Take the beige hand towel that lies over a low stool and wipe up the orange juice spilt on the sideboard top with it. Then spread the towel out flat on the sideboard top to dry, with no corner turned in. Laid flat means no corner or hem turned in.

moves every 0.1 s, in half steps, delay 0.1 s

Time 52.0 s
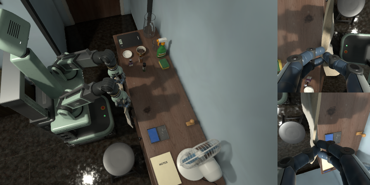C563 R481756357534594494591469528000t500485642i512494644m488495642e443716363 L469756399519598491405516472000t500506644i512494647m488494645e439712413

R500498500
hold
hold
hold
hold
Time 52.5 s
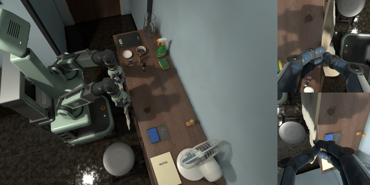C563 R481756357534594494591469528000t500485642i512494644m488495642e443716363 L469756399519598491405516472000t500506644i512494647m488494645e439712413

hold
hold
hold
hold
hold
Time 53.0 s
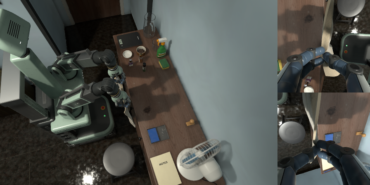C563 R481756357534594494591469528000t500485642i512494644m488495642e443716363 L469756399519598491405516472000t500506644i512494647m488494645e439712413

hold
hold
hold
hold
hold
